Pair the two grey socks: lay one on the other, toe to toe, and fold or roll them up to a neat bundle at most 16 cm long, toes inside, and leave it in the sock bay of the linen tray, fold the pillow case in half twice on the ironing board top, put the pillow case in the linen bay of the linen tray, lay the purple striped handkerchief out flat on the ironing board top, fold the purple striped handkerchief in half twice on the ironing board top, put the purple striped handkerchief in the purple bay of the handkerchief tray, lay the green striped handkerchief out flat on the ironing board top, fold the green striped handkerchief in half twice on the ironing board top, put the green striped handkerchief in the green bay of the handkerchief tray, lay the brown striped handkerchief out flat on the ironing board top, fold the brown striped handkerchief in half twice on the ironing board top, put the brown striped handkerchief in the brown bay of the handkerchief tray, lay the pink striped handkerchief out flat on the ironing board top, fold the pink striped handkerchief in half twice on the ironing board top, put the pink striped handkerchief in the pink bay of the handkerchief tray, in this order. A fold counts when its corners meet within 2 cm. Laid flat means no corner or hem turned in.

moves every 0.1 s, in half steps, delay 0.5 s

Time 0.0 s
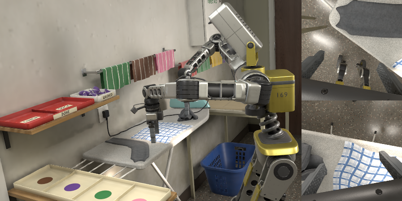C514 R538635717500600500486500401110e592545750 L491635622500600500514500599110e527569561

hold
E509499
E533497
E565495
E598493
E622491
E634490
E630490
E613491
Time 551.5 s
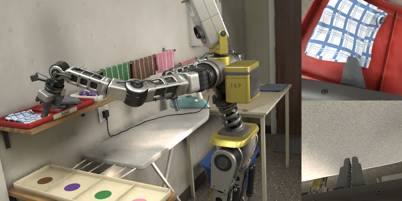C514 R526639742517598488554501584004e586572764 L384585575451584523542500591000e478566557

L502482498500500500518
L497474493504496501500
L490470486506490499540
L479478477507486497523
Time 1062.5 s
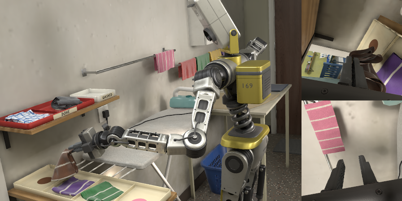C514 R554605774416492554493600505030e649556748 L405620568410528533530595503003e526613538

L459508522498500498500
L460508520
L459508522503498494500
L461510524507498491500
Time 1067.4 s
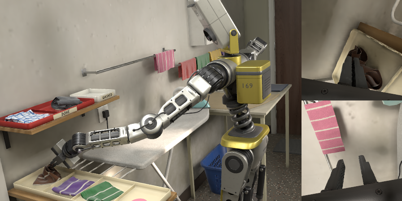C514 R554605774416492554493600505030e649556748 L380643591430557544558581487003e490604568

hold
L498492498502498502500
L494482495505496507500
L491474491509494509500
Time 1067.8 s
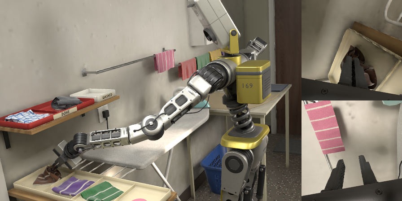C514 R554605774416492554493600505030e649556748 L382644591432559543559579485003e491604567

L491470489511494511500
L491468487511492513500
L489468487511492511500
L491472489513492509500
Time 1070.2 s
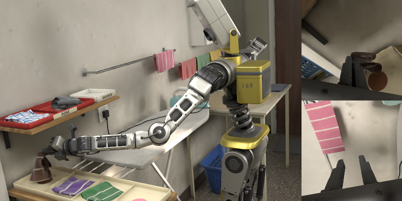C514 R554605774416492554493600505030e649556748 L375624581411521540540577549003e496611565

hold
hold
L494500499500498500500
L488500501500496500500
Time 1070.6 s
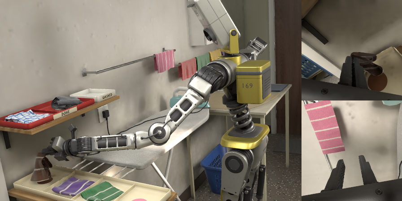C514 R554605774416492554493600505030e649556748 L375624581411521540540577549003e496611565

L482500500498494500500
L476500499498492502500
L474498499498492502500
L474498499498492500500
L474500499496492500500
L476502497496492500500
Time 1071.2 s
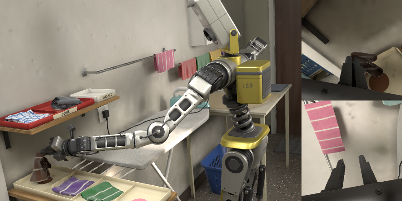C514 R554605774416492554493600505030e649556748 L373624581410521538539578550003e494609567

L474504495496492500500
L478506500494494499500
L487510505492498497500
L496514504490500497500
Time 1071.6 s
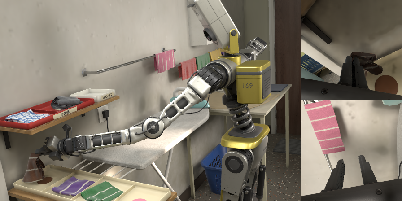C514 R554605774416492554493600505030e649556748 L367623581408521532535579550003e489604572

L504516502488504497500
L512518505488506497500
L512518505488506495500
L511516507488506495500
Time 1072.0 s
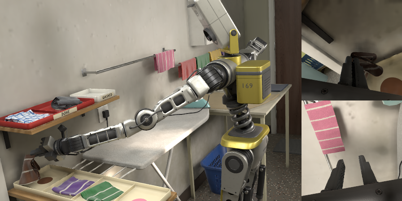C514 R554605774416492554493600505030e649556748 L363625581407523527534581548003e483595577

L511512507488506497500
L513514507488508495500
L513512505488508495500
L513512505488506495500
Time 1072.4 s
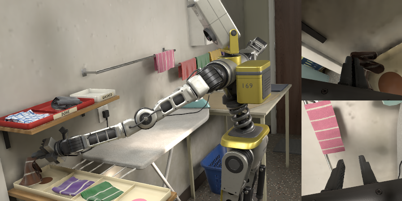C514 R554605774416492554493600505030e649556748 L364629582408528528538584539003e484598577

L510508503490504497500
L506506501494504497500
hold
hold
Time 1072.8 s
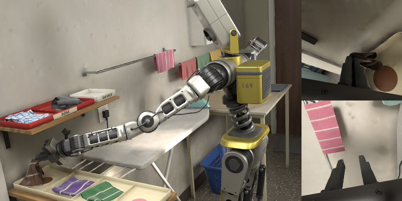C514 R554605774416492554493600505030e649556748 L367632583411534530543585529003e487601574

hold
hold
hold
L506502499
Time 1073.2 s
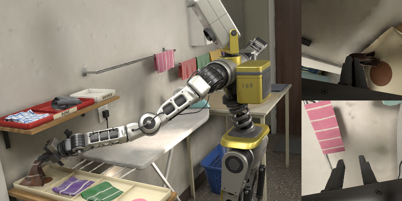C514 R554605774416492554493600505030e649556748 L369633584413538531546586524003e488602573

L512504497
L519508496498502500500
L523508496
L523510496
L522510498498502498500
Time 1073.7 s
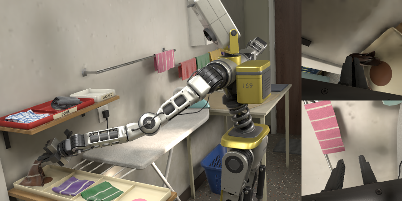C514 R554605774416492554493600505030e649556748 L369633584413538531546586524003e488603572

L522512500498504498500
L522514500496504498500
L522514502492506495500
L524514505490506495500
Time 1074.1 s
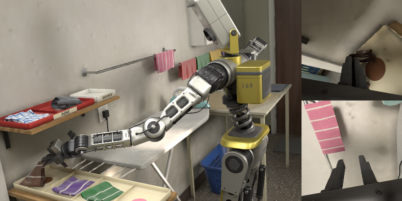C514 R554605774416492554493600505030e649556748 L374635583413538531546586523003e493608567

L521516506490506495500
L517518508491506493500
L511514507492506495500
L507508507494504497500
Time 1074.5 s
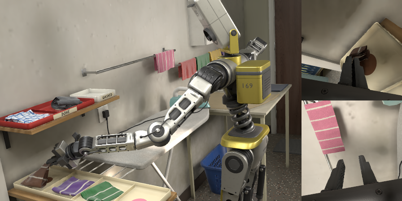C514 R554605774416492554493600505030e649556748 L379638583415542533549585518003e497610563

L504504502
hold
hold
hold
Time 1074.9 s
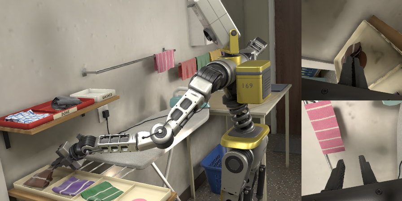C514 R554605774416492554493600505030e649556748 L382641584418547533553584510003e499611560

L500498498
L503496494502502500500
L503494488
L503492486502502502500
L503490486502504504500
L504490484
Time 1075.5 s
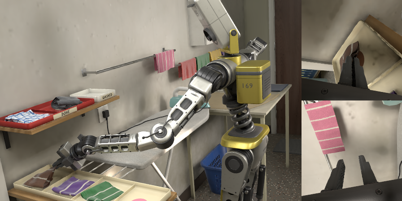C514 R554605774416492554493600505030e649556748 L383642585419548533554584509003e499611560

L506490483502504502500
L506490483502506502500
L508490485502506502500
L507490489502506504500
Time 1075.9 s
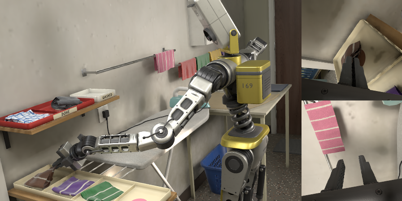C514 R554605774416492554493600505030e649556748 L384640582419547535553584509003e500611558

L507492493502504504500e505496487
L505494494502504502500
hold
L500500498500500500500
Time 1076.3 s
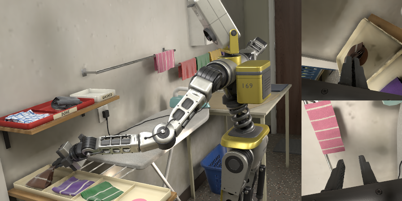C514 R554605774416492554493600505030e649556748 L385638578419545539551585508003e501610556

hold
hold
L496498500
L490496499
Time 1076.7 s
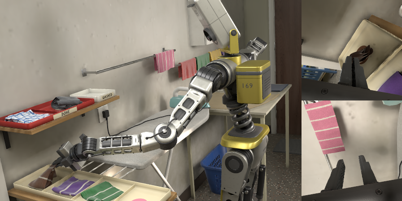C514 R554605774416492554493600505030e649556748 L386637577420542542550586507003e502609554

L484494500500498500500
L478494500
L476494499498498500500
L476496499498498500500
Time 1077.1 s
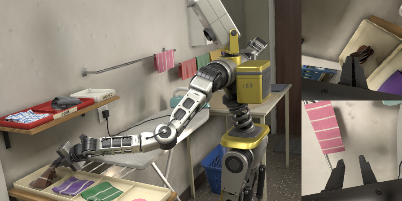C514 R554605774416492554493600505030e649556748 L386637577420543542550586508003e502609554

L474498499500498502500
L474500501500498502500
L476502501500498500500
L480500502
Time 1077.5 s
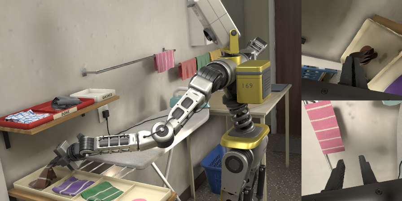C514 R554605774416492554493600505030e649556748 L382635577419543541550586508003e498607558

L488502503498498498500
L496506502494498495500
L506512499494500495500
L514514498494500495500
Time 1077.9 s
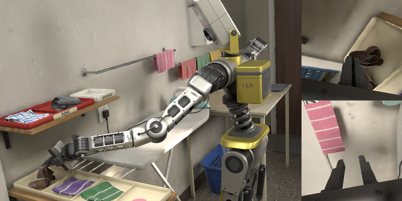C514 R554605774416492554493600505030e649556748 L376635577419542540549587508003e492603564

L520518500494502495500
L520518504496502496500
L520520504494502495500
L520522504493504493500
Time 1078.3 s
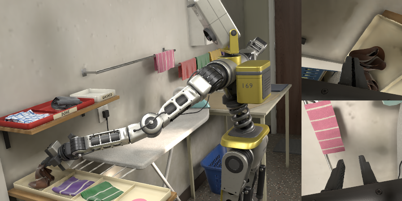C514 R554605774416492554493600505030e649556748 L374636577419545538551586507003e490602566

L518520504493504491500
L513520505493504491500
L510516505495504493500
L506510505496502496500
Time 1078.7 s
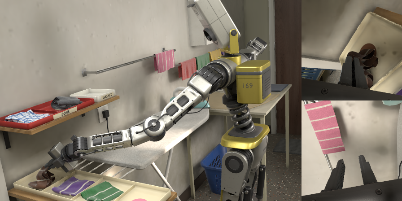C514 R554605774416492554493600505030e649556748 L379640577421549537554584503003e494605562

hold
L502500500498500498500
L502500500
hold
